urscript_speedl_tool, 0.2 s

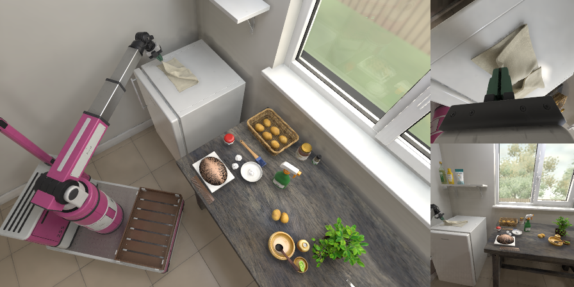R -369 1118 1305, 38 92 13, 87 -40 29, 3. Camera 1200, 0 87 50, 100 0 0

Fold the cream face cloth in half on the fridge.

speedl(in_tool([0.000, -0.040, 0.007, -0.16, 0.20, -0.42]), a=5)
rq_move(245)
